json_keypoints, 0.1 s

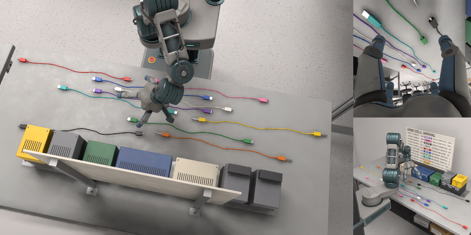R 484 -41 117, -17 -43 -89, 10 -90 42, 160, tips 0 -93 158, 93 0 158, 0 93 158, -93 0 158. Base. Camera 927 152 1248, -33 -5 -94, -17 98 1
{"arm": {"points": [504.5, 10.6, 223.0, 474.6, 40.2, 78.9, 493.0, -122.5, 154.6], "thumb": [0.0, -93.3, 157.5], "index": [93.2, 0.0, 157.6], "middle": [0.0, 93.2, 157.6], "ring": [-93.1, 0.0, 157.6]}, "base": [0.0, 0.0, 0.000]}

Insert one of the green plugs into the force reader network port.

{"arm": {"points": [497.9, 32.7, 213.0, 496.3, 44.0, 63.3, 470.1, -105.4, 161.0], "thumb": [0.0, -93.3, 157.6], "index": [93.1, 0.0, 157.6], "middle": [0.0, 93.1, 157.6]}, "base": [0.1, 0.0, 0.000]}
